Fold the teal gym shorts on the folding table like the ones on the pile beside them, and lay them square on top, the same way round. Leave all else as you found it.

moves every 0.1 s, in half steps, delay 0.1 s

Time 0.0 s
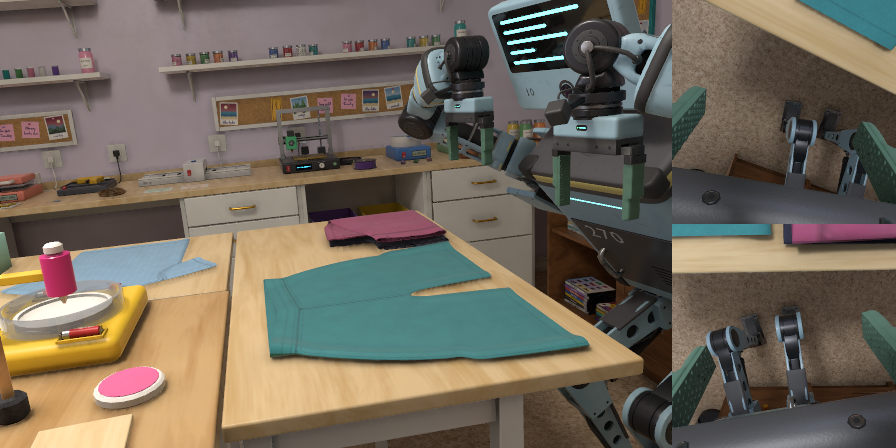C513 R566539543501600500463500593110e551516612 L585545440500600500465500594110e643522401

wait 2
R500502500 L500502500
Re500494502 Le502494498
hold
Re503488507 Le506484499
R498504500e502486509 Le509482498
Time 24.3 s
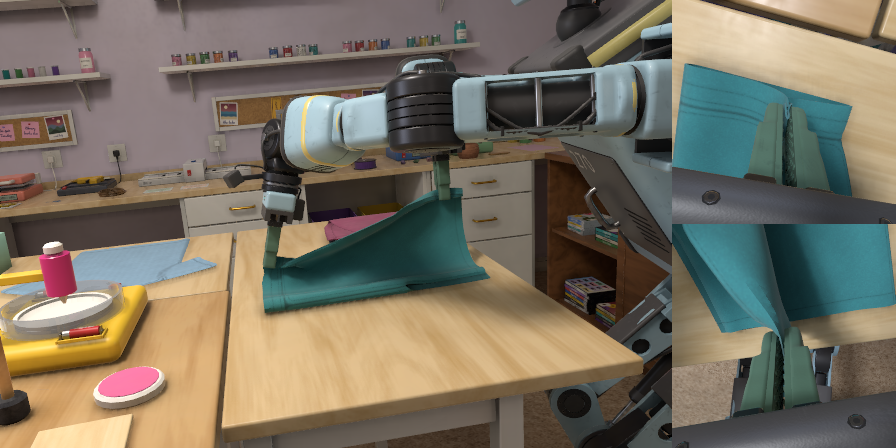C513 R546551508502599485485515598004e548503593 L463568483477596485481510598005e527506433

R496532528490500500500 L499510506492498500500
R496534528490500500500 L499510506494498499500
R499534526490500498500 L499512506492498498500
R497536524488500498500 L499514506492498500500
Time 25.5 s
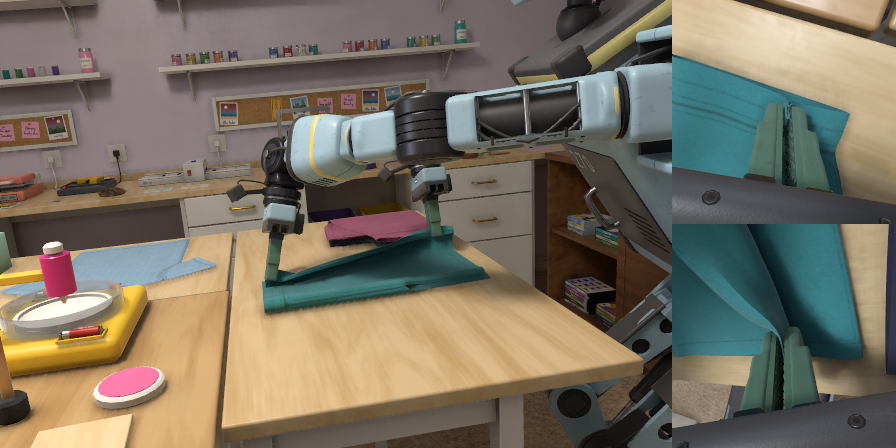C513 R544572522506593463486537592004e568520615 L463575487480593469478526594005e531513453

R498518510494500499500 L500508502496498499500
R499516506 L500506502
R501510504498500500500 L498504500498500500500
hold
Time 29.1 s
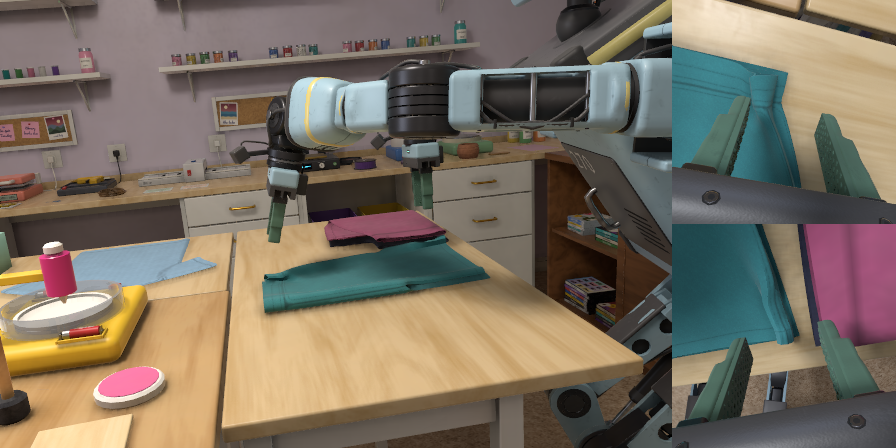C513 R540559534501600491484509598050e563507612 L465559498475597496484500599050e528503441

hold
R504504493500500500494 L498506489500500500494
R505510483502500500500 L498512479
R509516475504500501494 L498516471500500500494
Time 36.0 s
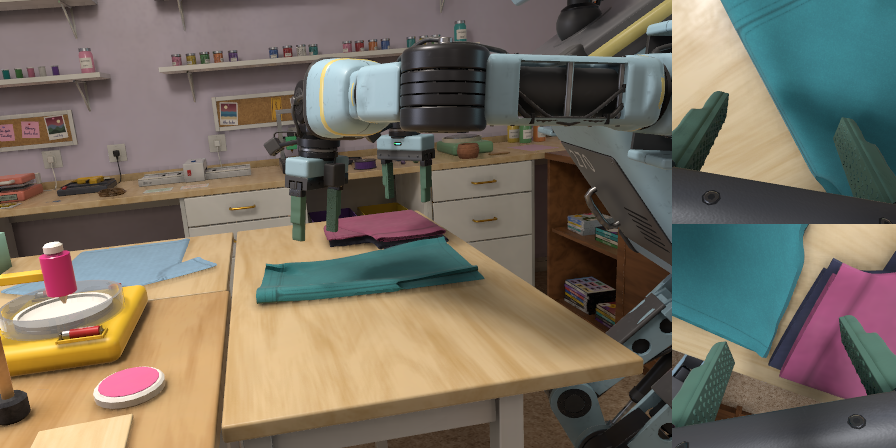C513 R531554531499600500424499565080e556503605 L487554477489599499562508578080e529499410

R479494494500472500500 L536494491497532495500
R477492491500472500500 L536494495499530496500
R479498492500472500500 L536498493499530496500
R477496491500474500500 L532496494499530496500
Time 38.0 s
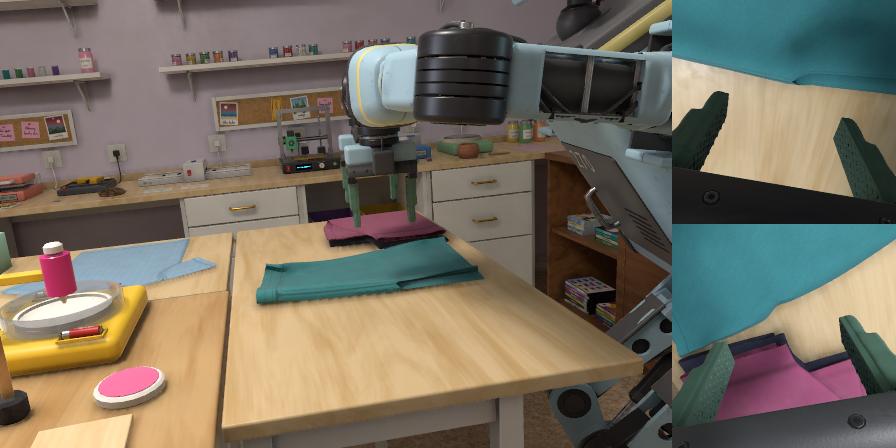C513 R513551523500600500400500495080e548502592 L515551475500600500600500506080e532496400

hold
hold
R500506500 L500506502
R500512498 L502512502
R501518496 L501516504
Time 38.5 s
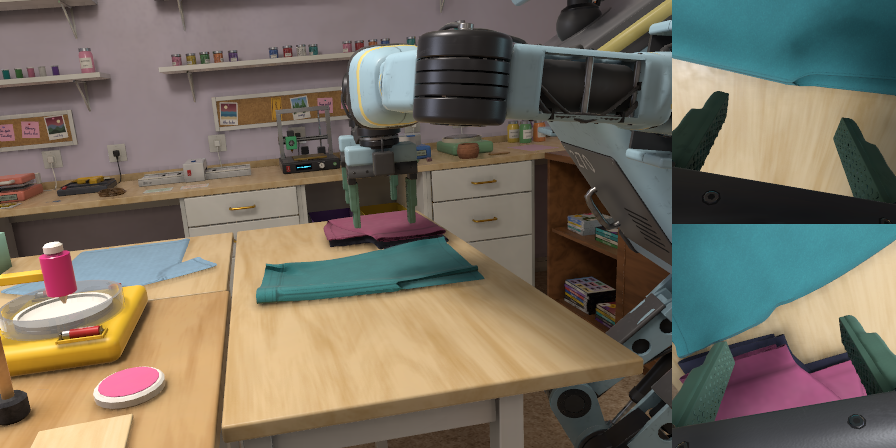C513 R513552523500600500400499495080e548502592 L515552476500600500600500505080e532496400

R501520496500498500500 L501520506
R499524496 L501524506
R499528496 L501528506500498500500
R501530494 L501530506
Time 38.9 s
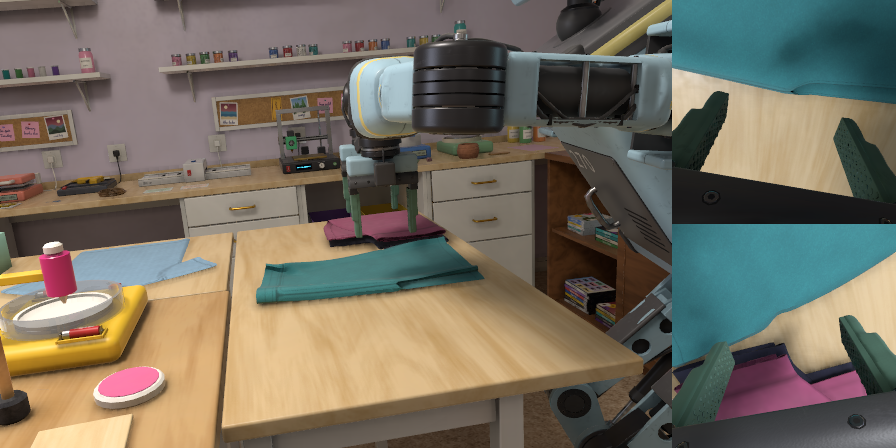C513 R513556522500600500400500494080e547505592 L515556477500600500600500505080e531499401

R501532494 L500532508
R501534494500498500500 L502534509
R501536494 L502534509
R499534494e498510498 L500534508
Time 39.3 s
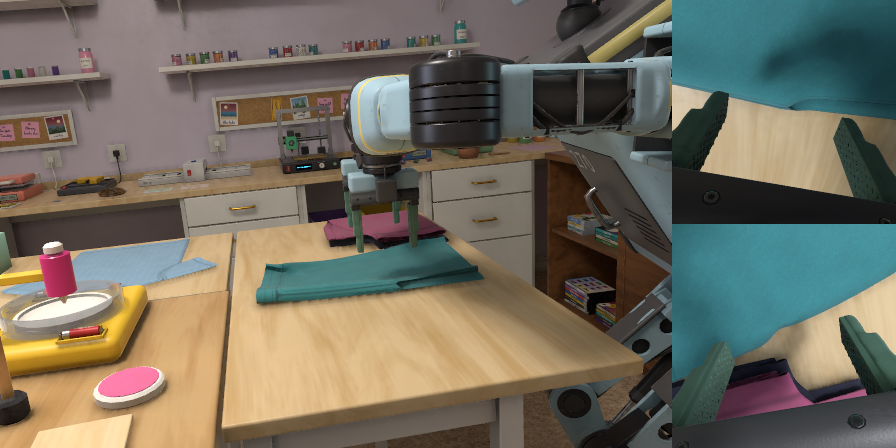C513 R513564521500600500400500493080e547508591 L516564479500600500600500506080e530503403

R500532492 L500534508500498500500
R501530494 L500530508
R501528494 L502528509
R501526496500498500500 L503526507
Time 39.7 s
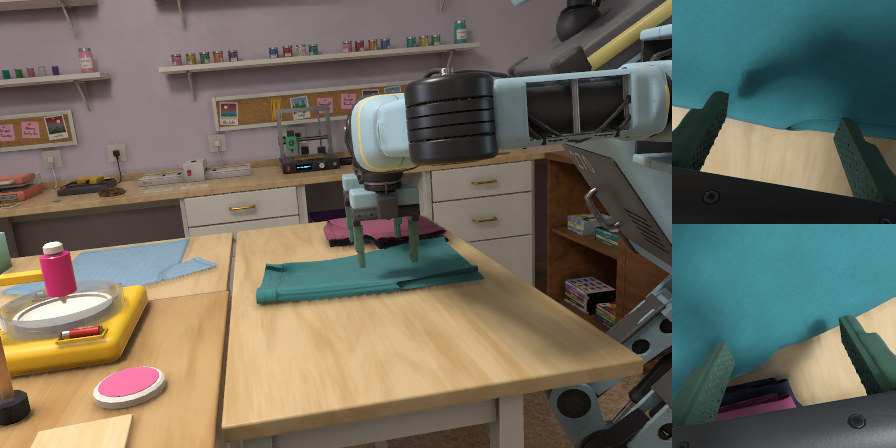C513 R513570519500600500400500493080e546511589 L516570480500600500600500507080e530507405

R501522496 L501522506
R501518496 L501518504
R500514498 L502514502
hold
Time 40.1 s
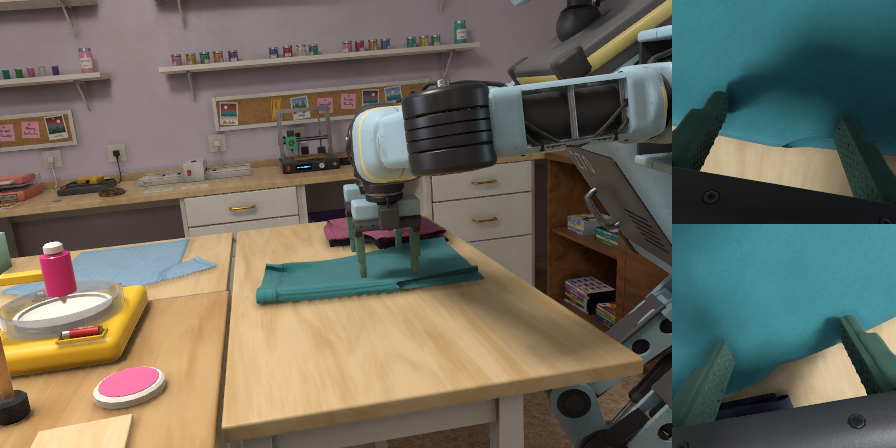C513 R513575518500600500400500492080e546514589 L516575482500600500600500507080e529510407

R500502500
L500500500
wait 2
R500502500 L500504500
R500506500 L500506500
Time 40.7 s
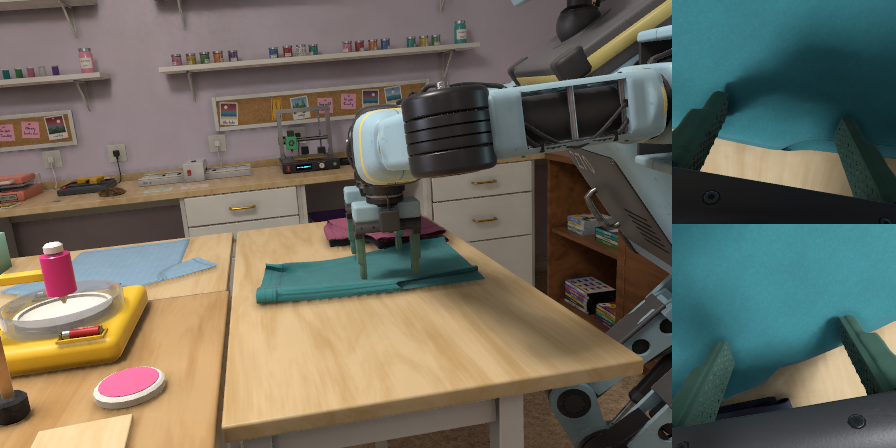C513 R513576518500600500400500492080e546515588 L516576482500600500600500507080e529510407

R500508500 L500506500
R500508500 L500508500
R500508500 L500508500
R500508500 L500508500
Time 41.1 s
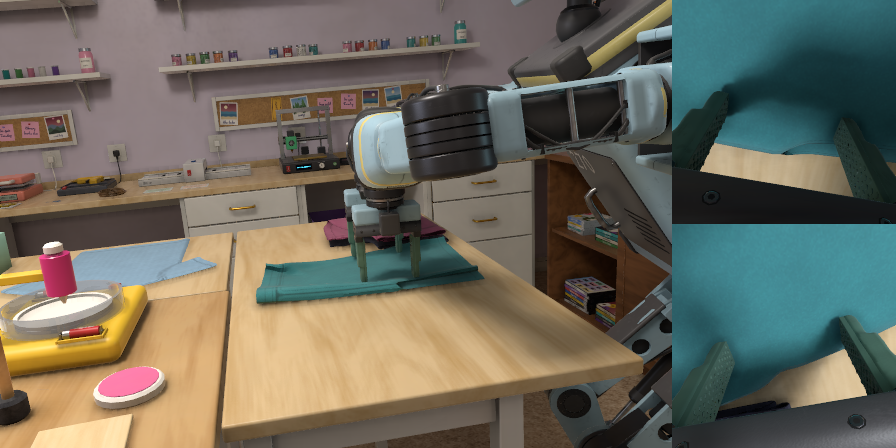C513 R513578518500600500400500492080e546515588 L516578482500600500600500507080e529511407

R500508500 L500506502
R500508500 L500506502
R500508500 L500508500
R500508500 L500508500
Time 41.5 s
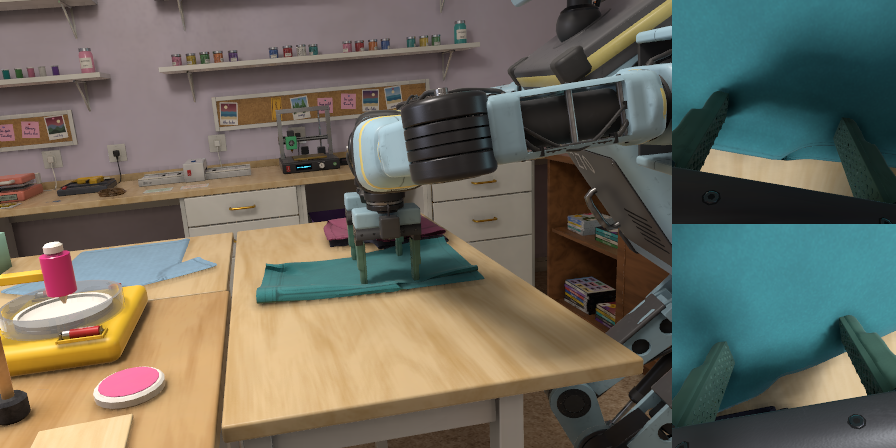C513 R513579518500600500400500492080e546516588 L516579482500600500600500507080e529512407

R500508500 L500506500
R500508500 L500506500
R500508500
L500506500
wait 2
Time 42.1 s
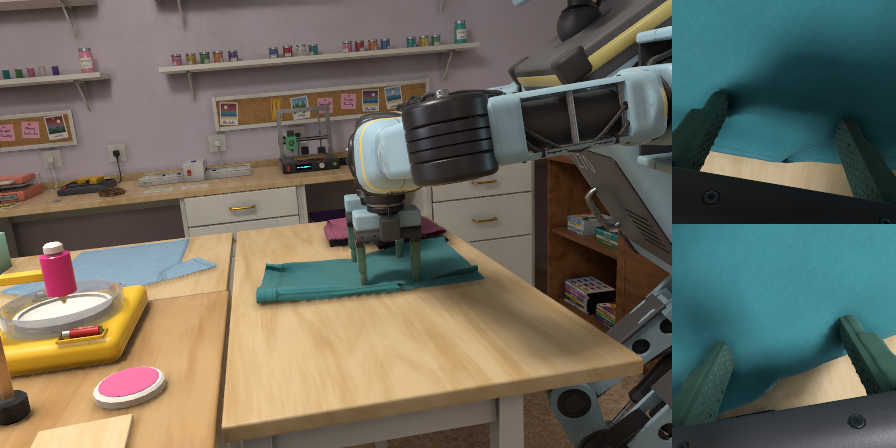C513 R513580518500600500400500492079e546517588 L516580482500600500600500507080e529513407

R500508500500500500497 L500506500500500500497
L500506500500500500496
R500506500500500500497
L500508498500500500497
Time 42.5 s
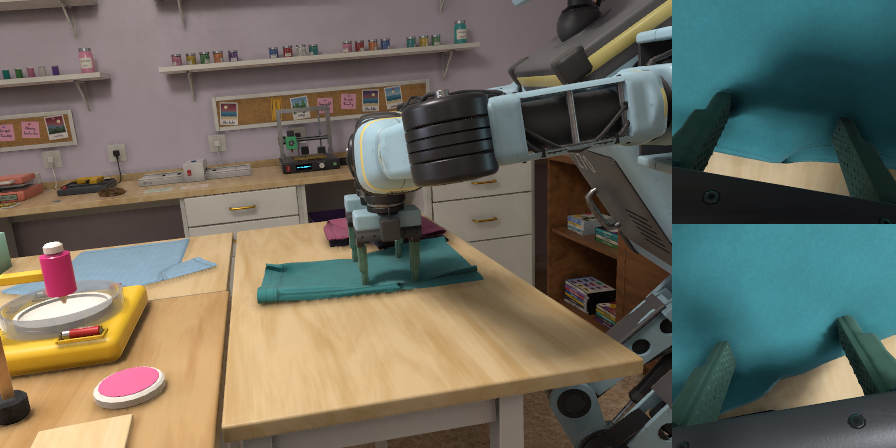C513 R513580518500600500400500492074e546517588 L516580482500600500600500507076e529513407

R500508500500500500497
L500506498500498500497
R500508500500500500497
L498508500500500500497
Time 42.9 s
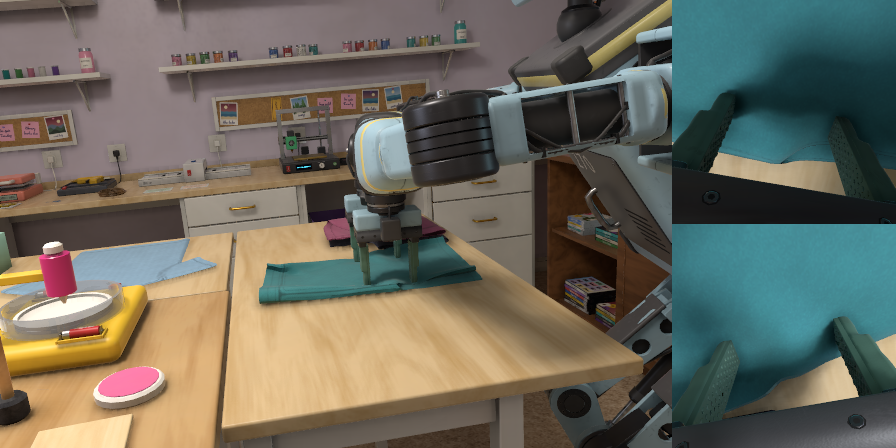C513 R513580518500600499400500492069e546517588 L516580482500600501600500508071e529513407

R500506500502500500497
L498508500500500500497
R498508502500500500497
L500506498498500500497
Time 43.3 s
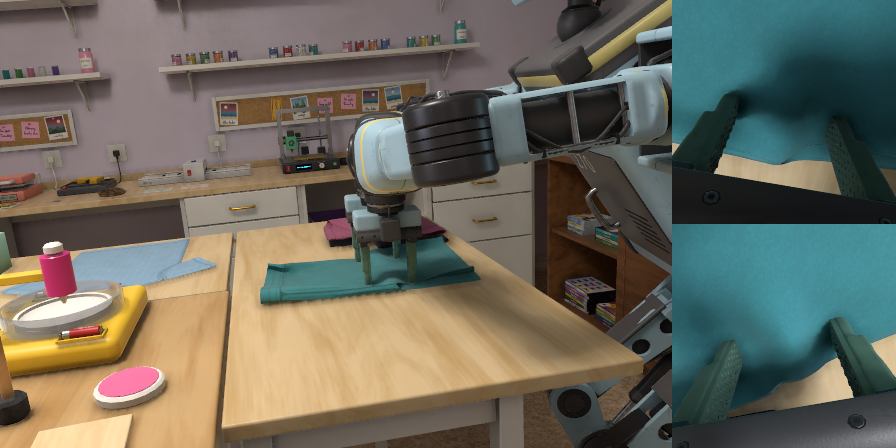C513 R513580518500600500400500492064e546517588 L516580482500600501600500508066e529513407

R500508502500500500497
L500508500500500500497
R500508500500500500497
L498508498500500500497
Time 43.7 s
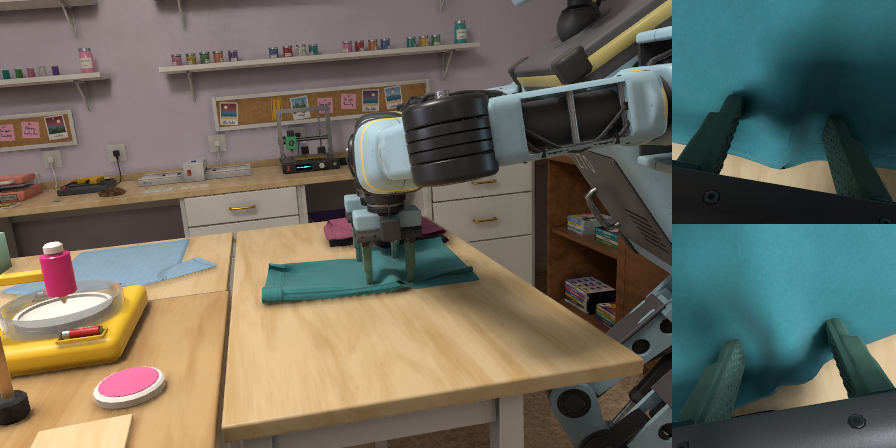C513 R513580518500600500400500492059e546517588 L516580482500600501600500508061e529513407

R500506502500500500497
L500506498498500500497
R498508500500500500497
L500508500500500500497
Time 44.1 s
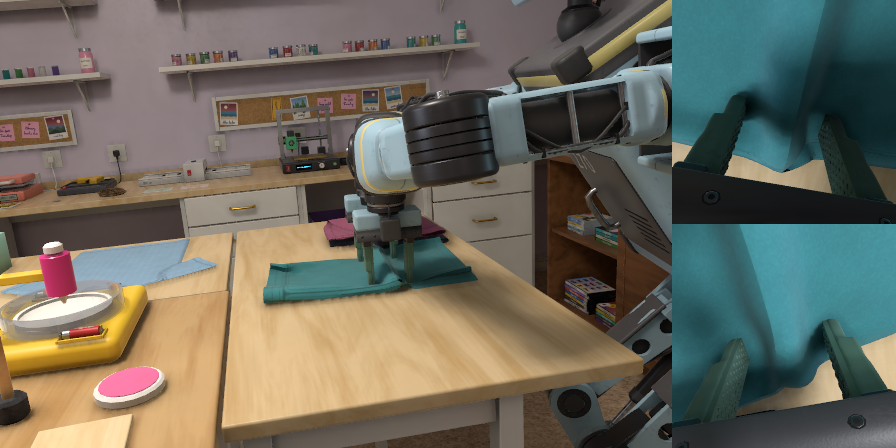C513 R513580518500600500400500492053e546517588 L516580482500600500600500508055e529513407

R500508500500500500497
L498508498500500498497
R500508502500500500497
L500508498498500500497
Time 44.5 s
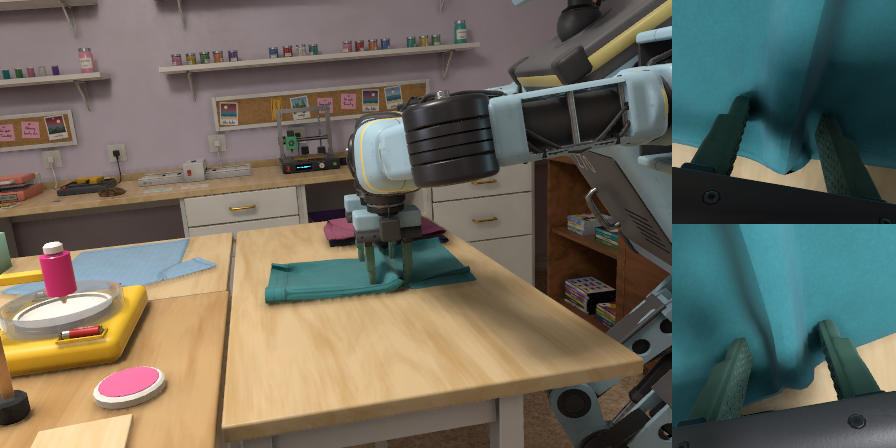C513 R513580518500600499400500492048e546517588 L516580482500600501600500507050e529513407

R500508500502500500497
L500506500500500500497
R500508500500500500497
L500508498500500500497
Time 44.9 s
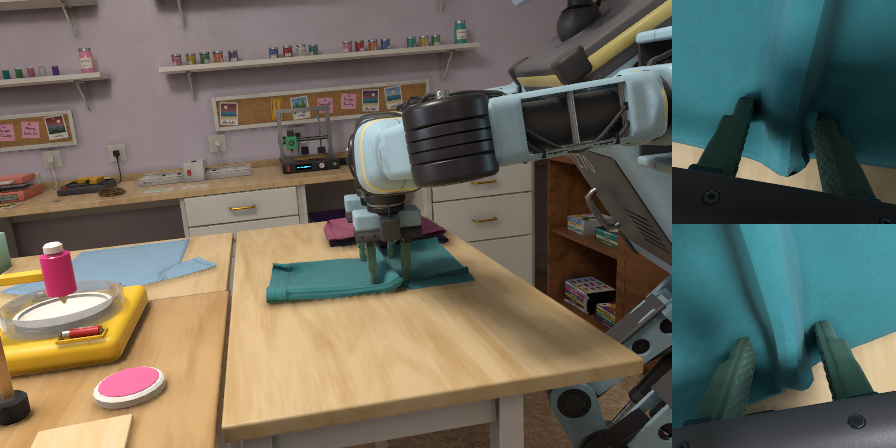C513 R513580518500600500400500492043e546517588 L516580482500600501600500507045e529513407

R500506502500500500497
L500508498498500500497
R500508500500500500497
L498508498500500500497
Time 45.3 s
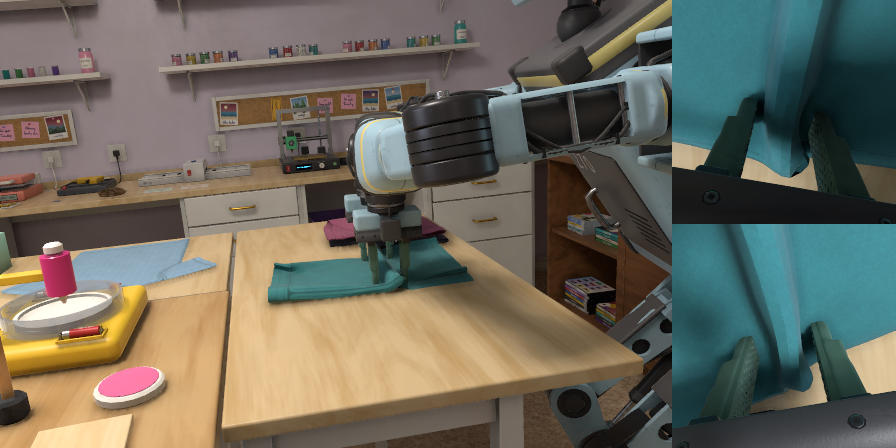C513 R513580518500600500400500492038e546517588 L516580482500600500600500507040e529513407

R500508502500500500497
L500508498500500498497
R500508502500500500497
L498508500498500500497
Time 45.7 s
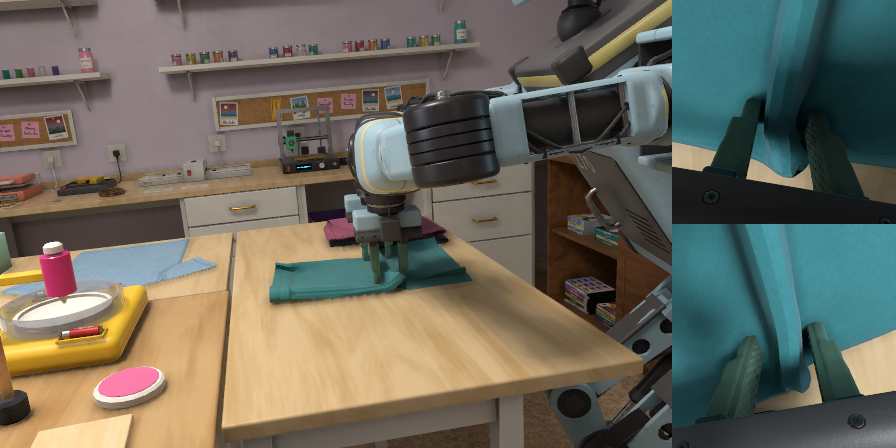C513 R513580518500600499400500492033e546517588 L516580482500600501600500507035e529513406

R500508500502500500497
L500508498498500500497
R500508502500500500497
L500508498500500500497
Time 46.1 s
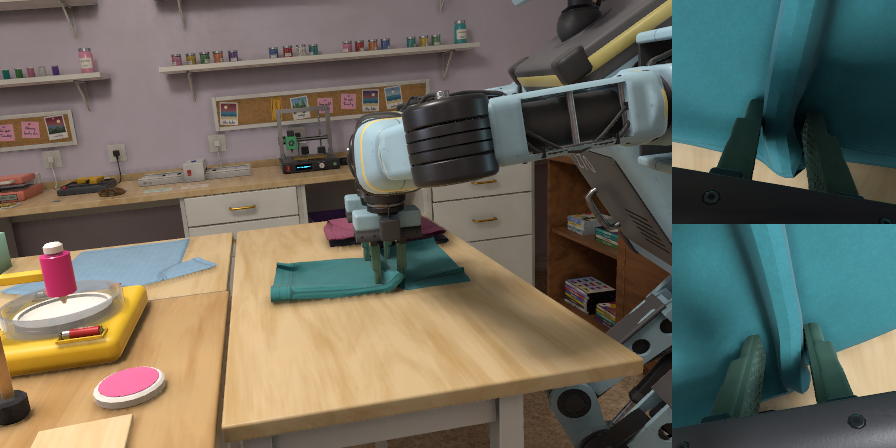C513 R513580518500600500400500492028e546517588 L516580482500600500600500507030e529513407

R500508500500500500497
L500508500500500500497
R500508502500500500497
L500508498498500498497
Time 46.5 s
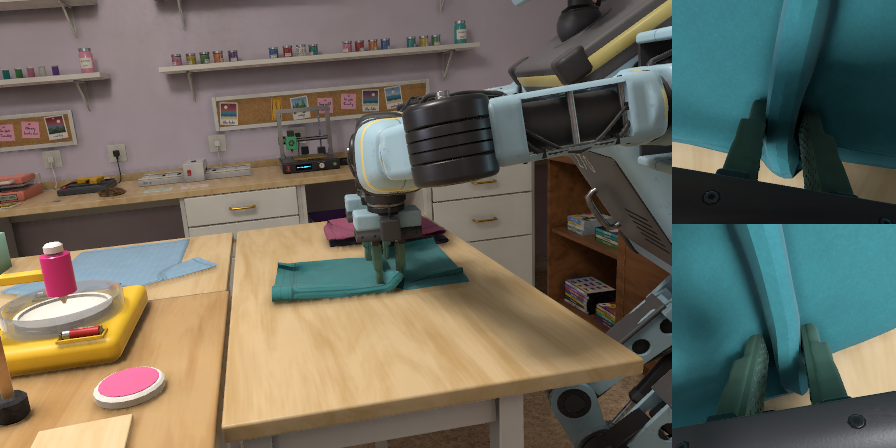C513 R513580518499600500400499492024e546517588 L516580482499600501600501507025e529513407

R500508502500500498497
L498508500500498500497
R500508500502500500497
L500508498500500500497
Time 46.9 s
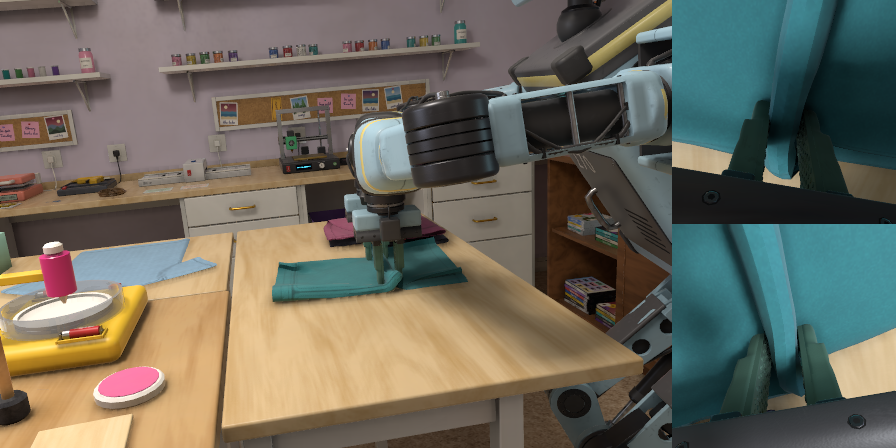C513 R513580518500600500400500492020e546517588 L516580482500600501600500508021e529513407

R500510502500500500497
R500508502 L498506498498500500497
L498508498
R500508500500500498497 L498508500500500500497
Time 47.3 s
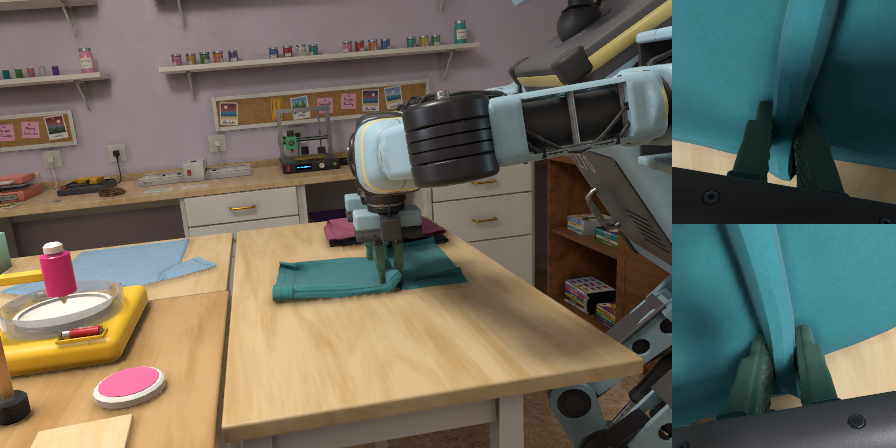C513 R513580518499600500400499492018e546517588 L516580482500600500600500508017e529513407

hold
R500510502500500500497
R500508502
hold
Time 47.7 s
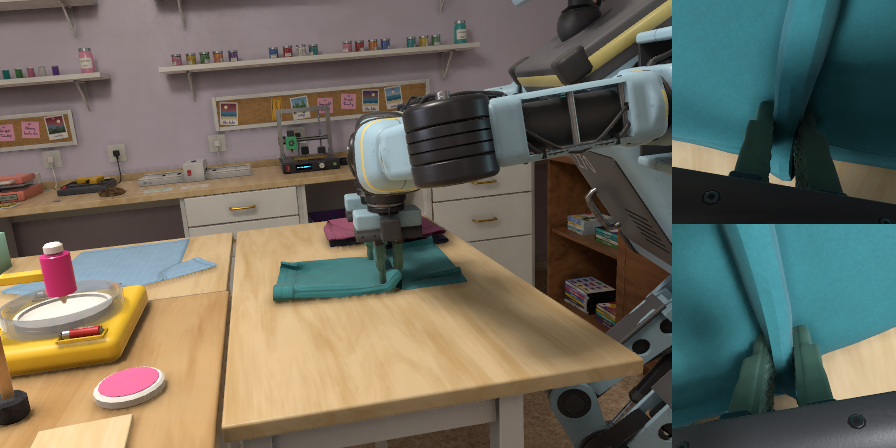C513 R513580518499600499400499492014e546517588 L516580482500600501600500507016e529513407

R500508502502500498497
hold
hold
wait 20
R500508500500500500495 L498506498500500500494
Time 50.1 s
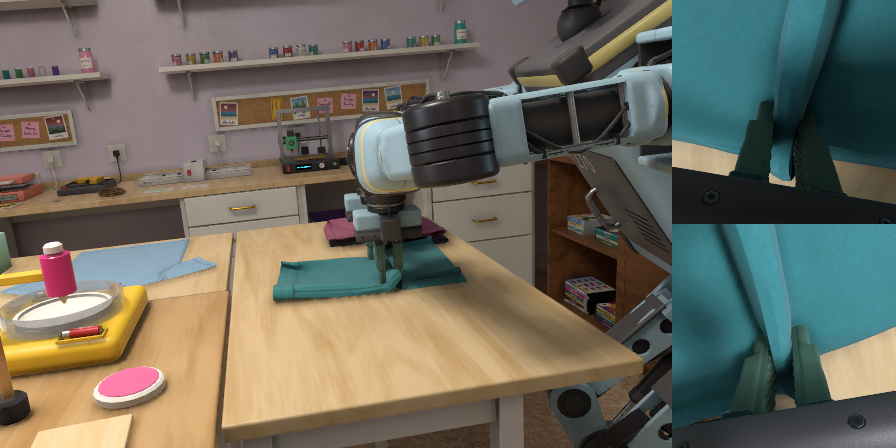C513 R513580518500600500400500492013e546517588 L516580482500600501600500507016e529513407

hold
L498508500498500500496
R500508502
R500508502500500498497
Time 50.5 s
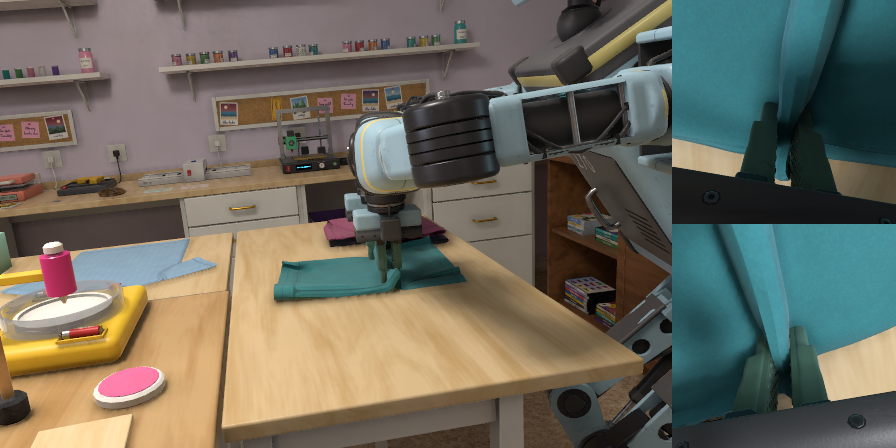C513 R513580518499600500400499492010e546517588 L516580482500600501600500507011e529513407

hold
R500508502500500500497 L498508498500500500496
R500508502500500500497 L498508498500500500504
R500508502500500498497 L498508498500500500504
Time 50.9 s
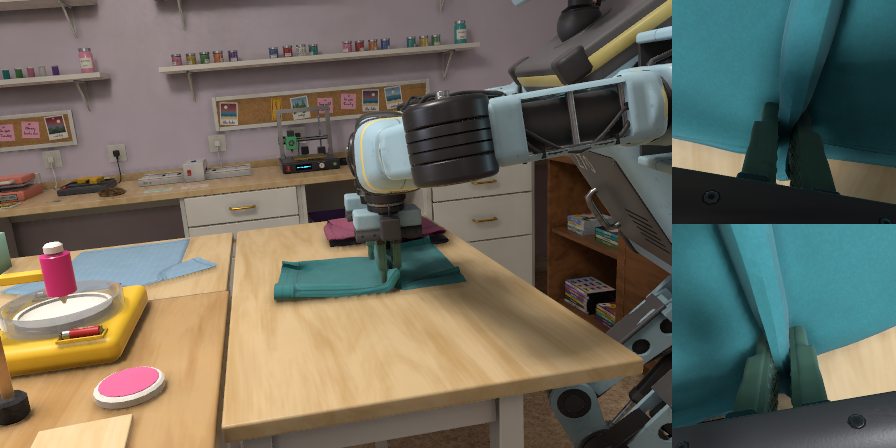C513 R513580518499600499400499492010e546517588 L516580482500600501600500507010e529513407

R500502502502500498497 L498502498
R502496502502500500497 L498496498
R502488500500500500497 L498490500
R500480500500500500497 L500482500
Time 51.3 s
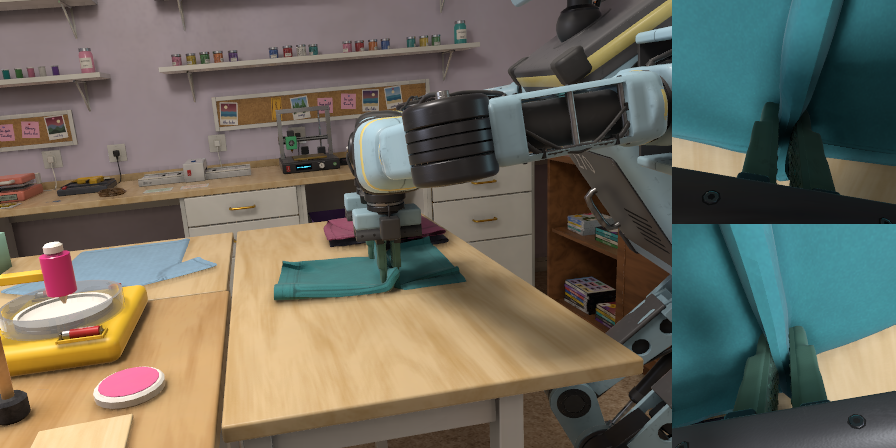C513 R513580518500600500400500492010e546517588 L516579482500600501600500507010e529513406

R500474502500500500497 L500476498
R500472500500500498497 L500472498500498500504
R500470500500500498497 L500470500
R500468500500500500497 L500468500498500500504
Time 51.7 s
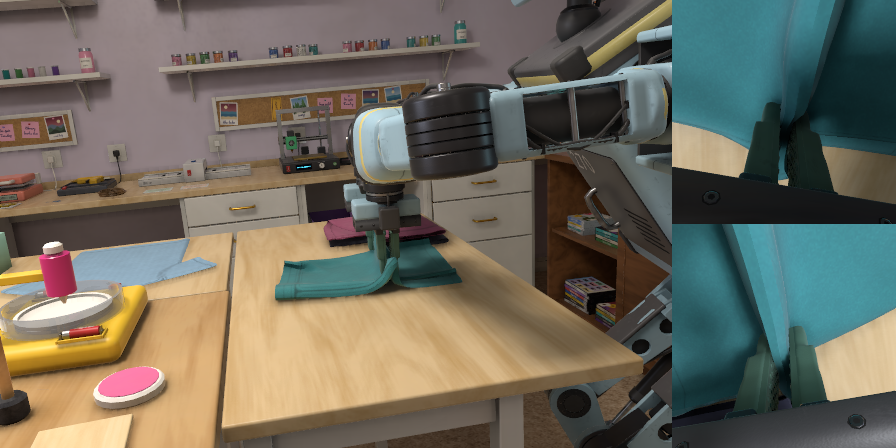C513 R513574518500600500400500492010e546515588 L516574482500600501600500508008e529510406

R500468500500500500497 L500468500
R502468500500500500497 L500468500
R502470500502500500497 L500470500e500478500
R500470500502500500497e498478498 L500470500
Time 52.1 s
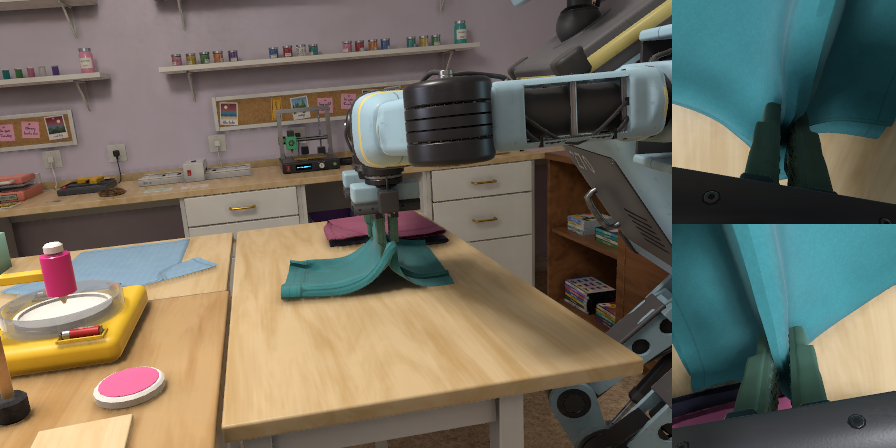C513 R514567518500600500400500492010e546511589 L516567482500600500600500508007e529507406

R500474500500500498497e500480500 L500474500
R500478500500500498497 L500478500
R500482500500500500497 L500484500
R500484500500500500497 L500486500
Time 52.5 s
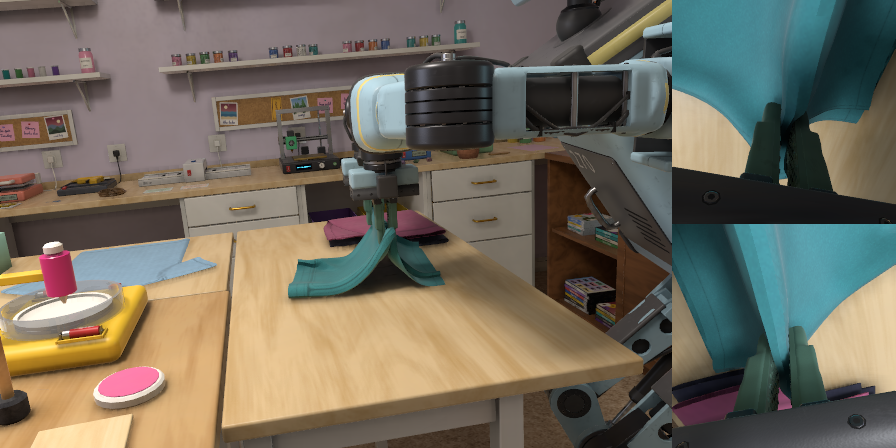C513 R514562518501600501400501492010e546508588 L516562482500600500600500508007e529503406

R500492500500500500497
R500498500500500500497
R500500500500500500497
R500500500500500500497
R500500500500500500497 L500498500
